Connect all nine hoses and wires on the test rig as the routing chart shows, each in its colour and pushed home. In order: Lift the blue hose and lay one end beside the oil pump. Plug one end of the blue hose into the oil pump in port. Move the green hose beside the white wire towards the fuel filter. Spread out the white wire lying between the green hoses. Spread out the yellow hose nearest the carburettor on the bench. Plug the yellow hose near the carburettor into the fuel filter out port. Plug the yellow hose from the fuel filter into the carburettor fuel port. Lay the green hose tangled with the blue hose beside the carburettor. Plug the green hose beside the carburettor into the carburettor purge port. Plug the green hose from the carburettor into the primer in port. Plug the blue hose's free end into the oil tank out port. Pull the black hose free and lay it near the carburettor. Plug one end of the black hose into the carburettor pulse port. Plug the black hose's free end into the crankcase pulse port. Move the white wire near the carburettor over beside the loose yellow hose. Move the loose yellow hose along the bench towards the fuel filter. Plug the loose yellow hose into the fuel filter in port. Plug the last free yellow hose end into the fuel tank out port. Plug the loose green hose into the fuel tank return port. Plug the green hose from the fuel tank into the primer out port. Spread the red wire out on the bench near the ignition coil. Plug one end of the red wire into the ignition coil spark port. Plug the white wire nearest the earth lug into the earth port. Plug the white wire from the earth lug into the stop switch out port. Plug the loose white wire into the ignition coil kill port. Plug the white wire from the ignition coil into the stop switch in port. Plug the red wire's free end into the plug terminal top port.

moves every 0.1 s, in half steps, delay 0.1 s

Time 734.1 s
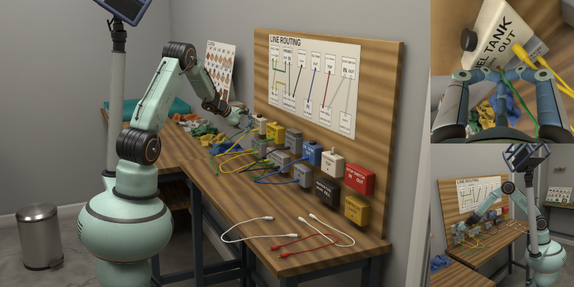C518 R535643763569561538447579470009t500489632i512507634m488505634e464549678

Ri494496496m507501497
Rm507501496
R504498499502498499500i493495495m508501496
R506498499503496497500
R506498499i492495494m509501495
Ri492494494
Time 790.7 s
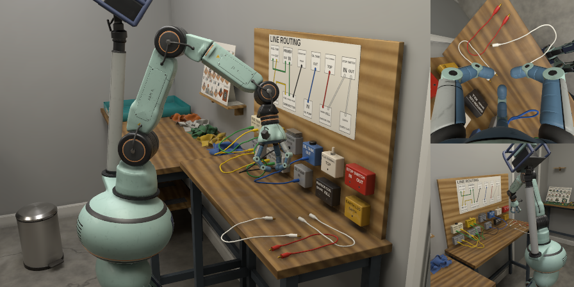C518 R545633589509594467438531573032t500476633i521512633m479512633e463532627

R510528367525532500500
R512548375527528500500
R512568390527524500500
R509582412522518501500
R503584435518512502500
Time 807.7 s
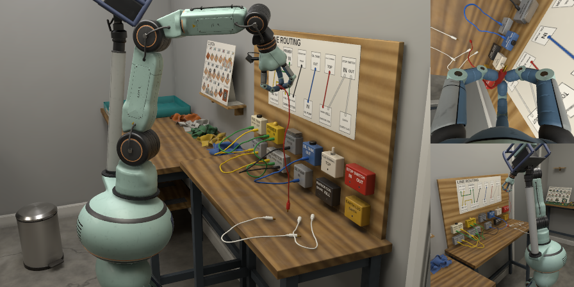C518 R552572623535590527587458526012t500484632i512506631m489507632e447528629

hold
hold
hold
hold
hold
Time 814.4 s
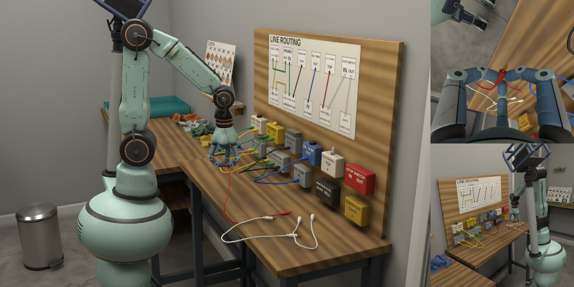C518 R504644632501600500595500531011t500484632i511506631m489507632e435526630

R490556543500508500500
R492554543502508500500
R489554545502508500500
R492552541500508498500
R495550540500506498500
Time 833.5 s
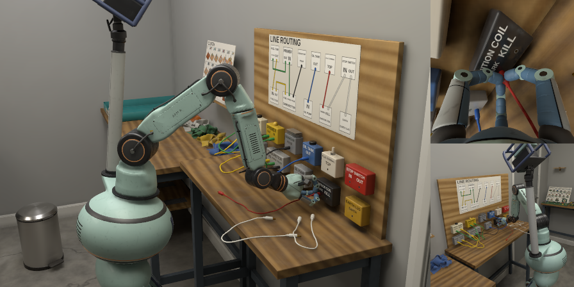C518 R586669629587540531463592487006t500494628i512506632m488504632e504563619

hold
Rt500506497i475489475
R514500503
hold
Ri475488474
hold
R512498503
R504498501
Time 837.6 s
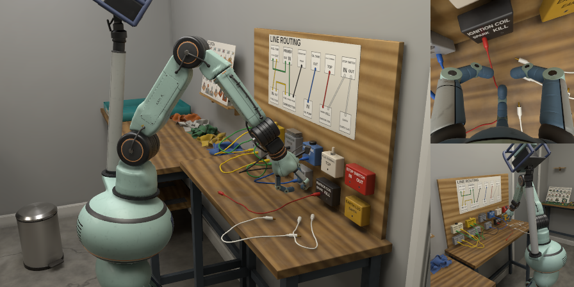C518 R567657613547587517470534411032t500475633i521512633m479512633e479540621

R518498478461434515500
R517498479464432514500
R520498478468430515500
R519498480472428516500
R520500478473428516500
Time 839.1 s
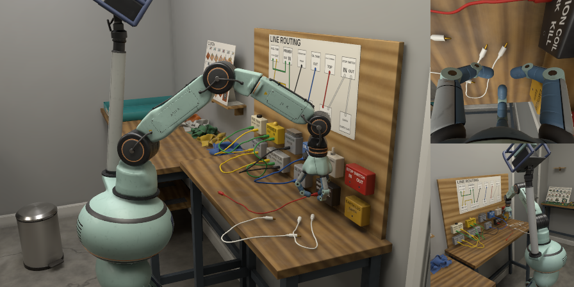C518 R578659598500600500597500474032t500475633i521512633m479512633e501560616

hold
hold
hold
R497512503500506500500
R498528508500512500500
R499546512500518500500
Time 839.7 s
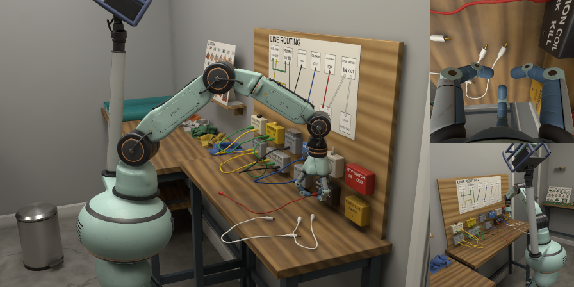C518 R578660598500600500596500472032t500475633i521512633m479512633e502560616

R501558515500522500500
R501560515500522500500
R499556514500518500500
R500544510500512498500
R499534506500506498500
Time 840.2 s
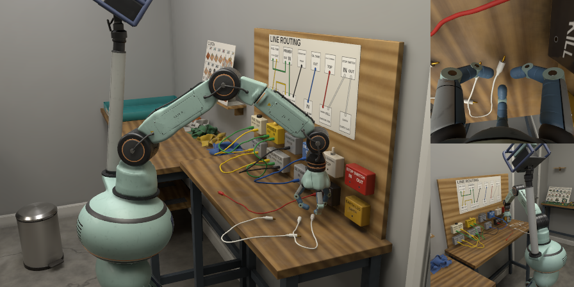C518 R578675602499600500590501456032t500475633i521512633m479512633e506566617

R500526502
R498520500
R500512500
hold
hold
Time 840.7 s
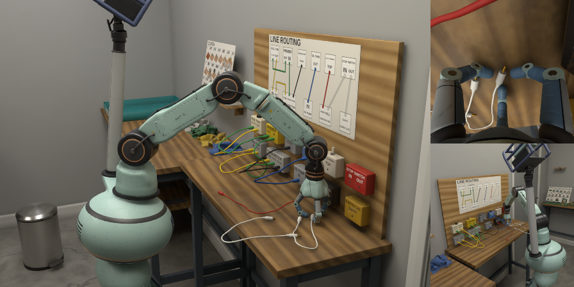C518 R578681603500600500588500453032t500475633i521512633m479512633e508569617

Rt500507500i495497500m505497500
Rt500502499i499499499m501499499
Rt500504498i495497497m505497497
Rt500504500i496497500m504497500
Rt500509501i497498501m503498501
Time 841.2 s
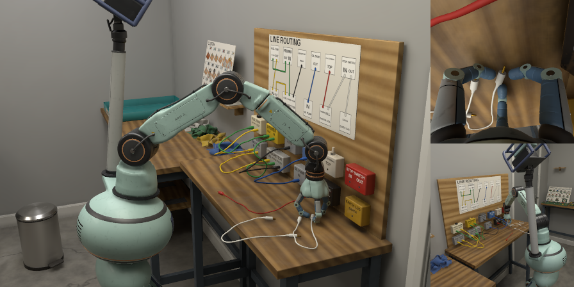C518 R578681603500600500588500453024t500480632i517510631m483510631e508569617

Rt500503501i497499501m503498501
Rt500498500i496498500m499500500
Rt500500499i498499499m502499499
Rt500505497i495497496m506496496
Rt500509495i492495493m511494493
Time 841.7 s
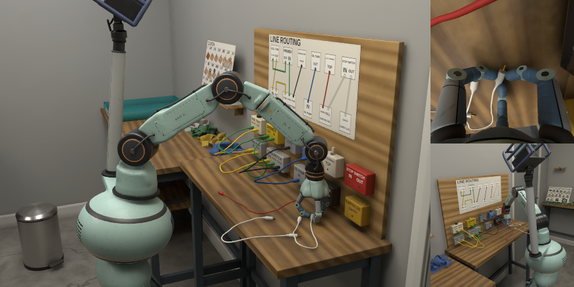C518 R578681603500600500588500453017t500482633i513508632m485509632e508569617

Rt500509495i491494493m511493493
hold
Ri493495495m508493494
Rt500508496i493495495m509493494
hold
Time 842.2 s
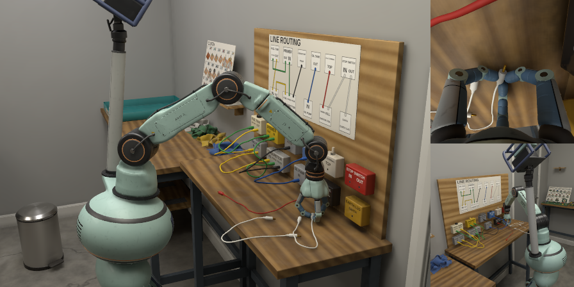C518 R578681603500600500588500453011t500485631i510507630m489508631e508569617

hold
R499498498
R496492491
R494484482
R496482472500502500500
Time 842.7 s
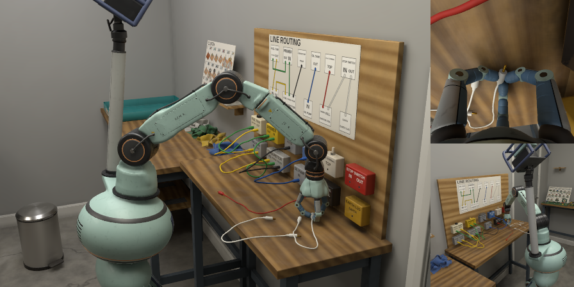C518 R577680601500600500588500453011t500486631i509507630m489509631e507568617

R502486466
R509492461500502500500
R513498456
R517502455500502500500
R519502455
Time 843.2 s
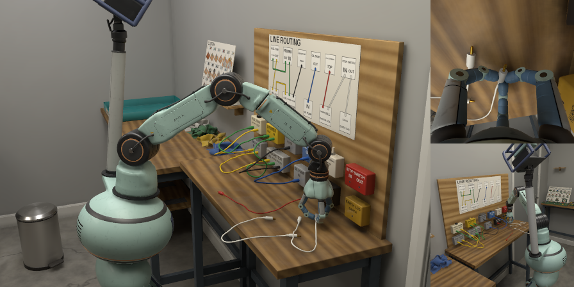C518 R579677591500600500588500452009t500486631i509508630m490508631e507569612

R518506459500502500500
R515510464498502500500
R509514480498502500500
R504516493
hold
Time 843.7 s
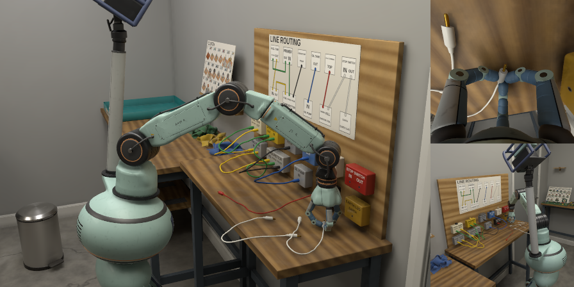C518 R583679583500600500587500450009t500486631i509508630m490508631e510576607

hold
hold
Rt500506497i495495496m505495496
Rt500500499i501499499m499499499
Rt500492500i509503501m491503501
Rt500490501i512504502m489504502
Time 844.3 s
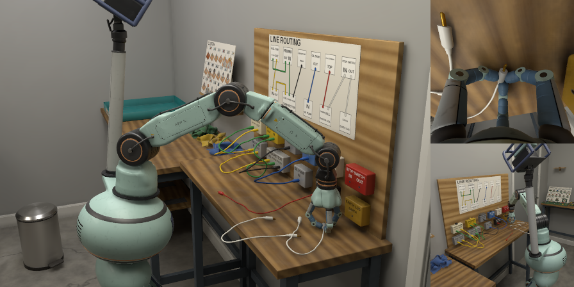C518 R583681582500600499587500450009t500486632i509508630m490508631e510576607

Rt500491501i512505502m489505502
Ri506503501m494503501
Rt500499500
hold
R500492500
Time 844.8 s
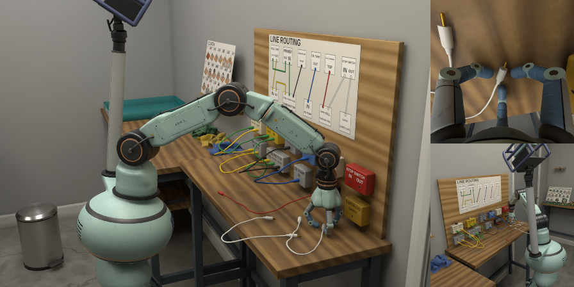C518 R583681582500600499587500450033t500475632i521512632m479512632e510576607

R500476500
R498462500
R498452500
R500458500
R500480500
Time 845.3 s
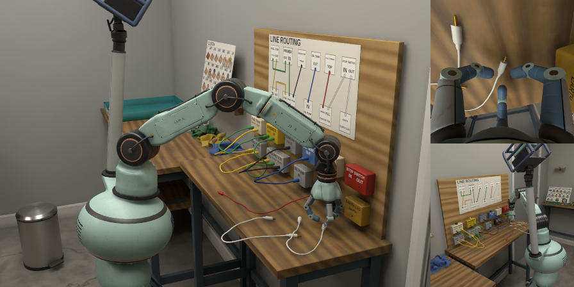C518 R583675582500600499587500450033t500476632i521512632m479512632e508572607

hold
hold
hold
R495490497507510498500t500502500i499500500m501499500
R488476491515520496500t500504499i495497498m505497498
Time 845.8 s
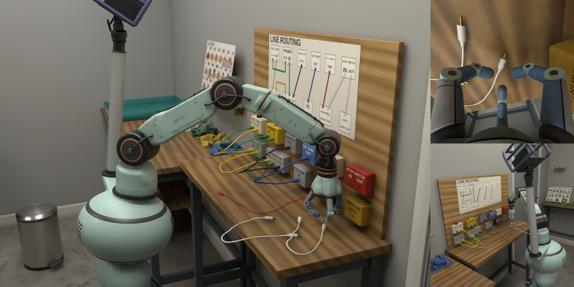C518 R583671582500600499587500450033t500476632i521512632m479512632e508571607

R481462483526536494500t500502500i499499500m502499500
R478456480536550494500t500504498i495497497m505497497
R478458478542558496500t500499500i499500500m501500500
R478468478543564502500t500503499i495497498m505497498
R485480478543566508500t500499501i500500501m500500501
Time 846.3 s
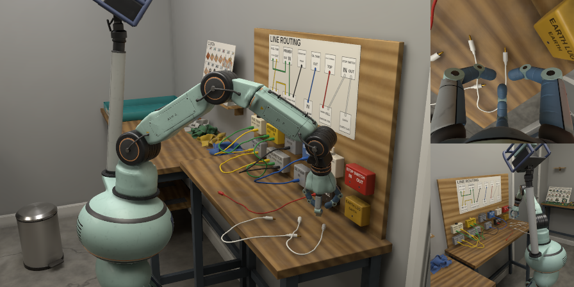C518 R578661579509597524563513423024t500480631i517510630m483510631e501565600

R489492479544566513500t500503499i496498499m504498499
R491504479543564519500t500499501i502501502m498501502
R491512479542562522500t500499501i502501502
R490520481539556524500
R488526483533548524500
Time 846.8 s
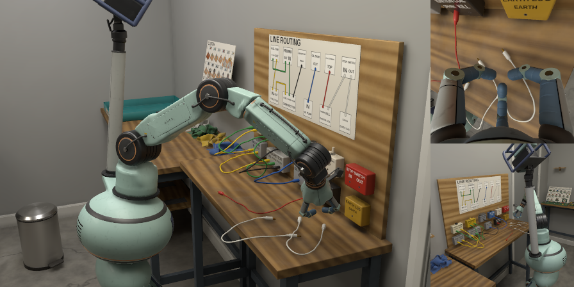C518 R575660574521582553499554416023t500480632i517510632m483510632e499569588

R489524487526536521500
R492518492517524514500
R497512497
R500504500502504500500
R500500500
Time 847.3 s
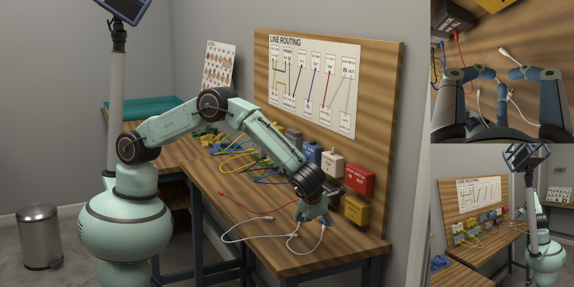C518 R573664572524576561472566430025t500479632i518510632m483510632e499575582

hold
hold
hold
R509508513500498500500
R520518527500494502500
R531528542500492502500
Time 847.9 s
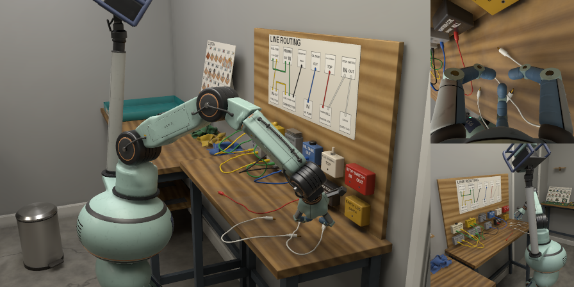C518 R573664572525575561472566430025t500479632i518510632m483510632e499575582

R537534550500492500500
R534540545500492498500
R526542535500494500500
R514538520
R504530507
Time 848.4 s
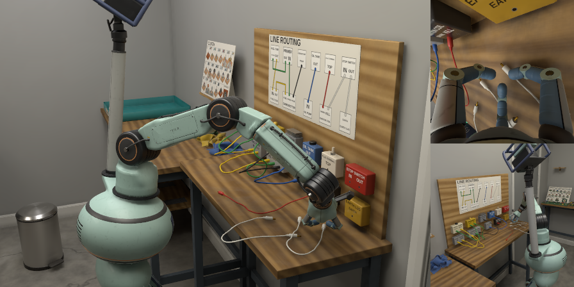C518 R581673583520575563477566428025t500479632i518510632m483510632e507584586

R500514500499500498500
R500504498
hold
hold
hold
R502506500
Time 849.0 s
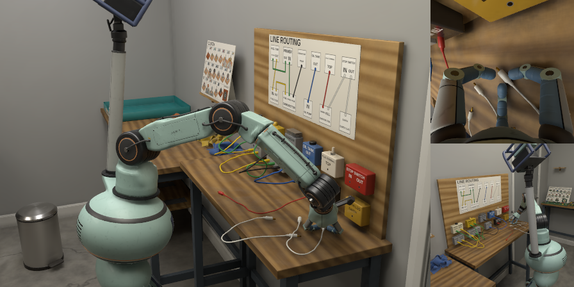C518 R583678585520576562477565428025t500479632i518510632m483510632e508586586

R502510499502500500500
R502508499
hold
Ri501502501m500503500
Rt500505500i496500501m505500500
hold
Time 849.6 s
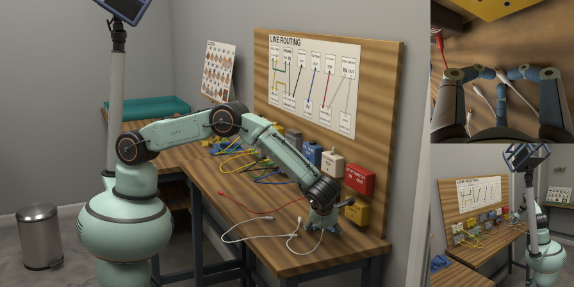C518 R583679584520576563477565428023t500479632i517508632m482508632e508588586

Rt500505500i496499501
Rt500504500i495499500m504499500
Rt500504500i495499500m504499500
Rt500504500m504499500
Rt500500499i498500499m502501499
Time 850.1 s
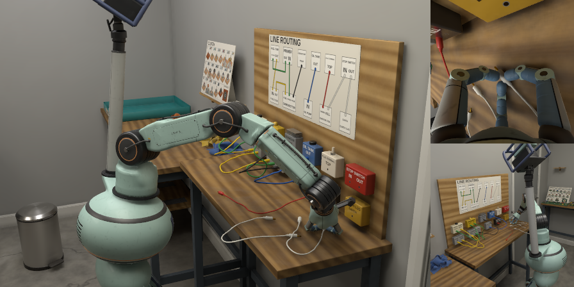C518 R583679584519576563477565428012t500486632i512506633m487506632e508588586

Rt500501498i495499496m505499497
Rt500504496i491496493m509497493
Rt500506496i488495492m511495492
Ri488496492
Rt500502499m511497493
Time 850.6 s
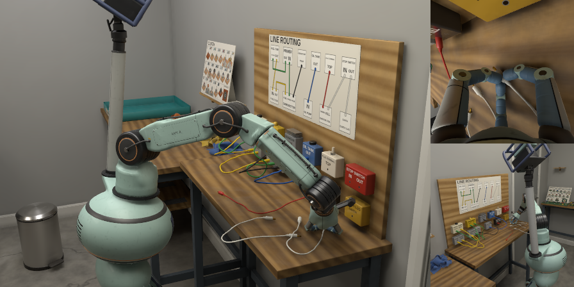C518 R583680584519575563477566428008t500491629i512503632m487504631e508588586

hold
Rm512497493
hold
R500500502507500498500m512498493
R500498500515500496500
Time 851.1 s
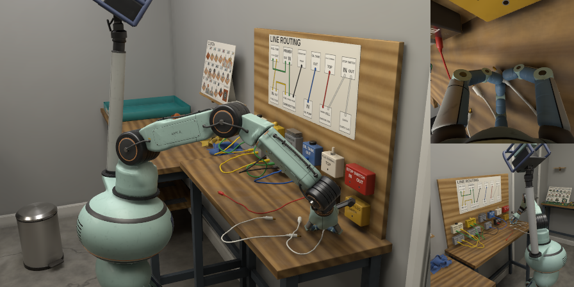C518 R583680585519575563477566429007t500492628i512503632m487504631e508588586

R500498498520500493500t500500501
R500498498522500493500i487498492
R499496498522502493500m512498492
R499496498520502493500
R500492498514500495500i487498491
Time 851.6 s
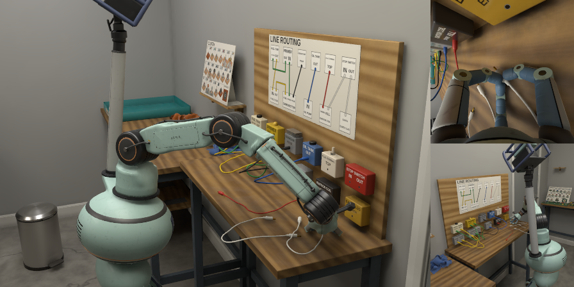C518 R583678584524561576481580442007t500492629i512503632m487504631e508594581

R500488500
R500480500498500501500
R500476502493500502500
R500476502491500502500i487499491
R500478502491500502500
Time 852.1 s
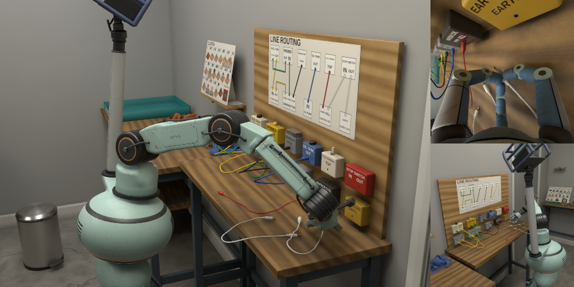C518 R583674585524560576482580443007t500492629i512503632m487504631e507593580

R500484500
R502490500
hold
hold
Rm513499492
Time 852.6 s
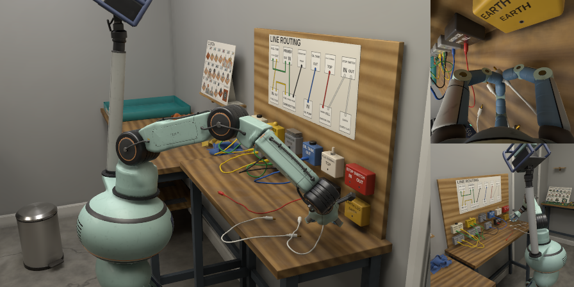C518 R583671585524562574481578440007t500492629i512503632m487504631e506589582

hold
Ri486499491
R500498498500506500500
R501498496500514500500
R501498494500524500500
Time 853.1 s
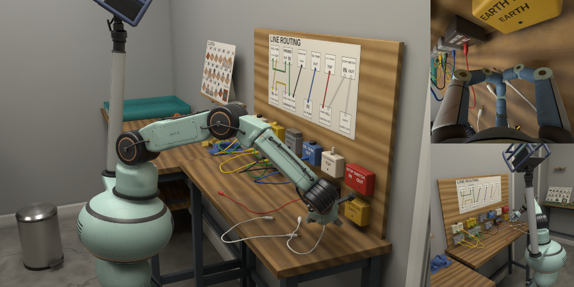C518 R583671584526562574479578441007t500492629i513502632m487505632e506588582

R502496492502532499500i486500491m512496492
R503496488502540499500i487502492m511494491
R505496489502546499500
R509498490500548498500m511493491
R510500492500548500500i487503493
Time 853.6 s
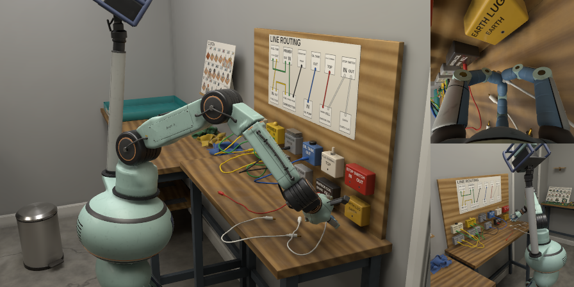C518 R585670582548561563463580452006t500492629i512501631m488507632e502577584

R514502493500550500500
R518504494500548500500i486504493
R523504497500540502500m511492491
R530504503498532501500
R531504508498522500500
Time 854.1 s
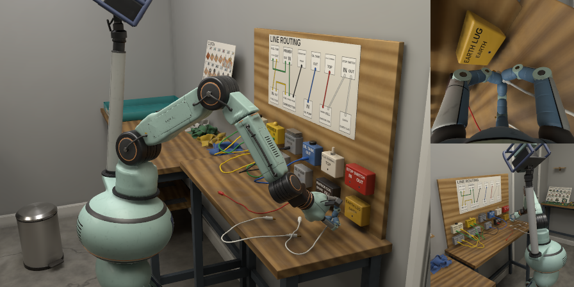C518 R591670579571561536445580474006t500492629i511501631m488507632e499568591

R529502509i486505493m511492490
R517500504500502500500
Rt500500501m511491490
hold
hold
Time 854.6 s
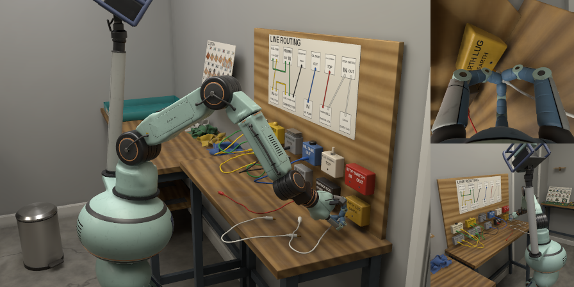C518 R596671580573561530444579477007t500492629i511501631m486506632e501568594

hold
Ri489501493m515497489
Rt500505498i494491495m511502497
Rt500504498i499493499m510501497
R503500505499500506500t500497503i507502506m499504504
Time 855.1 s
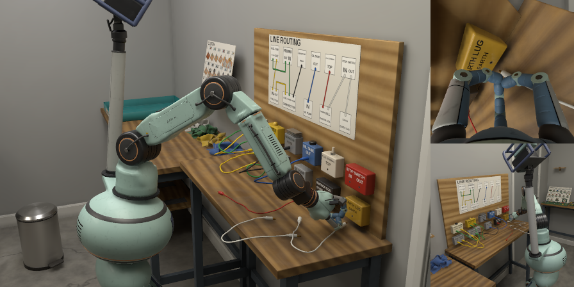C518 R596671580573561530444579477000t500493630i501506627m490499629e501568594

R500500500500500500500i507501506
Ri507501504m499504503
Ri504499502m501504502
Rm501503501
hold
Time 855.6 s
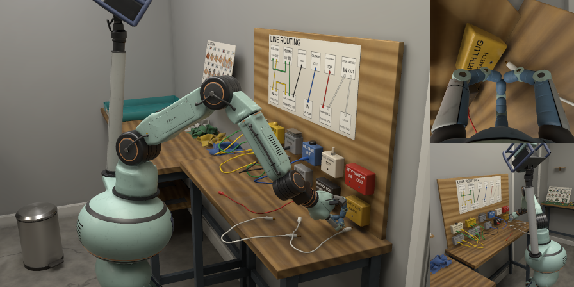C518 R596671580573561530444579477005t500490632i509506632m490504633e501568594

R500500500500498502500t500494500i506502500m495503500
R501504494496494509500t500490500i509505500m492505500
R505508487492488517500i508504500
R508512485489484522500
R507516487489486522500
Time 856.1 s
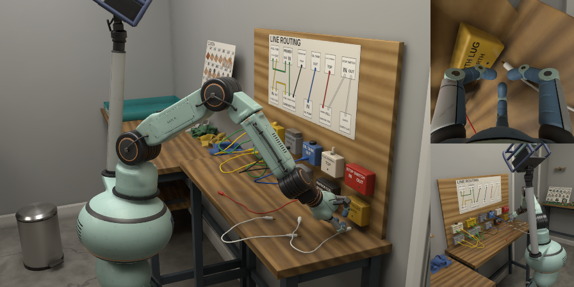C518 R596672579566568532439573470022t500480632i516510633m484510633e502569593

R506520493492492515500
R504526499496496507500
R508526502
R507522504
R503512503
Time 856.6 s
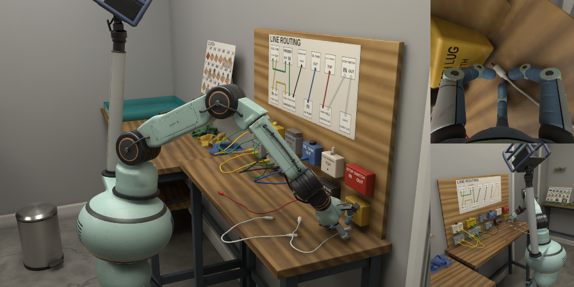C518 R598678578557575532434566463025t500479632i518510633m483510633e505575592

hold
Rt500506500i496499500m504498500
hold
Ri495499500m504499500
Rt500504500i495499500m505499500
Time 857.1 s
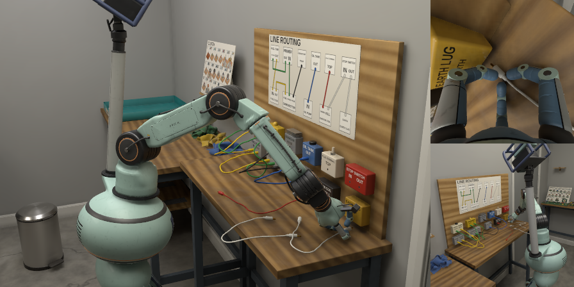C518 R598679578557576532434565463017t500484632i515507632m485507632e505576592

Rt500504500m504499500
R502504500t500501500i498500500m502500500
Rt500501499i497499499m503499499
Rt500504497i494497496m506498496
Rt500506496i491496494m509496494
hold
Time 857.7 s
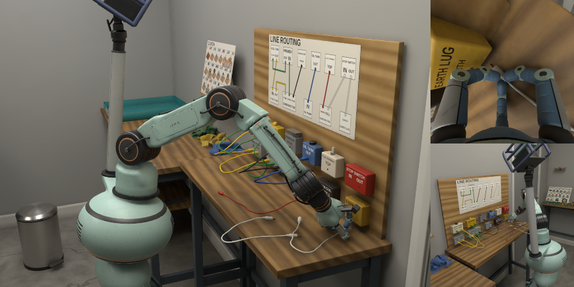C518 R598679578557576532434565463008t500488632i511505632m489505632e505576592

Rt500504498i494498497
Rt500503499m505497497
Rt500503499m506497497
Rt500497503i502503503m498502503
hold
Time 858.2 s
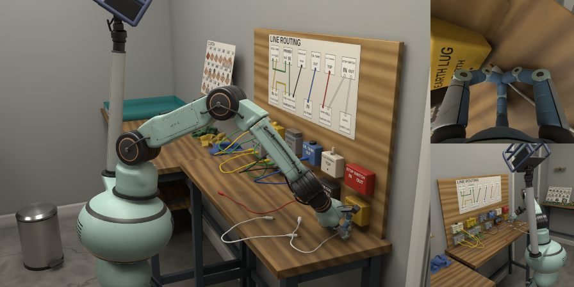C518 R598680578557575532434566463000t500492630i507503629m493503629e506576592

Rm497502503
Ri502502502m497502503
R493498496500498500500m497502502
R486496490500494500500
R481496485500492500500i501501501m498502501
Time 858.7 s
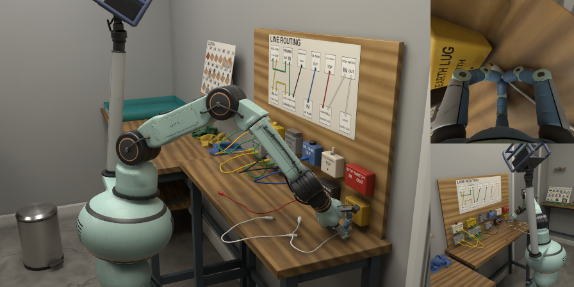C518 R597679578557575532434566463005t500489633i509505632m490505633e505576592

R479498483500494500500m501500500
R477500484500494500500m501500499
R475500484500492500500
R477502484500492500500
R480502487500492500500
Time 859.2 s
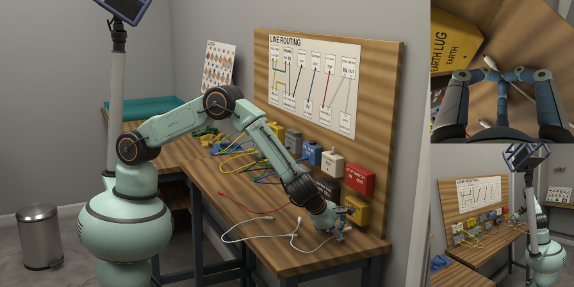C518 R592679574555575536437566459007t500489633i510506633m490506633e503575589

R488502491
hold
hold
hold
R500498500t500490500i509505499m491505500
Ri510506499m490506500
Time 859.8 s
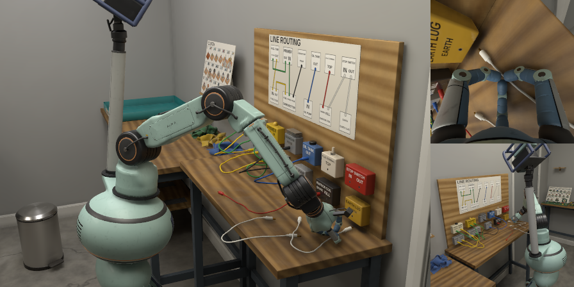C518 R589679572554575538439566456006t500489633i510506633m490506632e502575587

Ri508504500m492504500
Ri503502501
hold
Ri499500500m499501501
hold
Rm500502501
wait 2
R511500507
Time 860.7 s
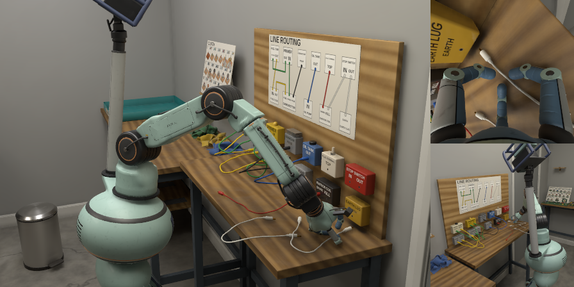C518 R589679572553576538439566456026t500479633i518510633m482510632e502575587

R521502513500502500500
R526502519500504500500
R526502519500504500500
R528504519500504498500
R529506517500504498500
